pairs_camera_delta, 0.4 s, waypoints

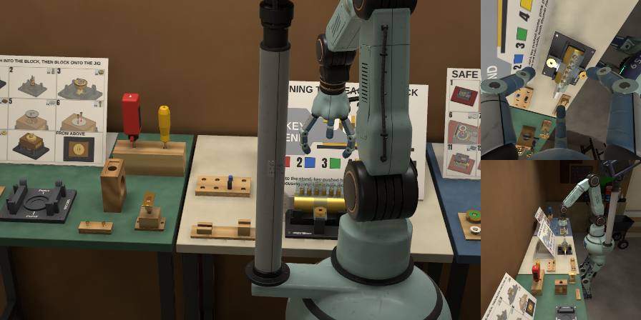R 211 -37 1877, -1 85 53, -19 52 -83, 89, tips 0 -53 147, 45 26 146, -45 26 147. Base. Camera 1163, 1 -85 -53

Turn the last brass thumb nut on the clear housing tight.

position x=+8 y=-24 z=-45 rotation rx=-0.4 ry=+5.3 rz=+3.2 grip=+1 thumb thumb_x=+0 thumb_y=+0 thumb_z=+0 index index_x=+0 index_y=+0 index_z=+0 middle middle_x=+0 middle_y=+0 middle_z=+0 | base forward=+0 left=+0 turn_left=+0.0
